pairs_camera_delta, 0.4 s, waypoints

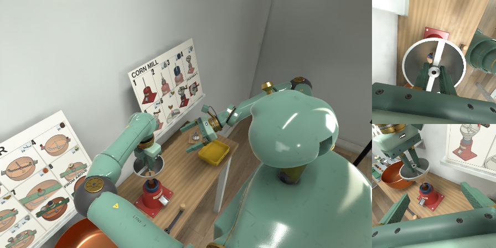R 0 64 924, -87 47 17, -20 -65 74, 110. L -148 157 874, -1 75 66, 83 38 -42, 22. Base. Camera 954, 0 -75 -66

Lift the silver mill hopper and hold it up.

R: position x=+0 y=+0 z=+0 | L: position x=+0 y=-38 z=-39 rotation rx=+0.0 ry=-1.1 rz=-1.0 grip=-22 | base forward=+0 left=+0 turn_left=+0.0
